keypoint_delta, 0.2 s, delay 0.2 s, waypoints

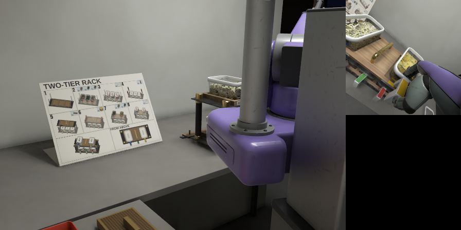R 470 194 1320, 7 99 -11, -57 13 81, 50, tips 16 16 122, 24 81 123, 7 81 123, -7 29 64, -17 31 56. Base. Camera 1274, 0 27 96, 100 0 0

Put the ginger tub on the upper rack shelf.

R496510499489502514507498490t503536487i498478497m499478494r500500499l501500501 B500500500
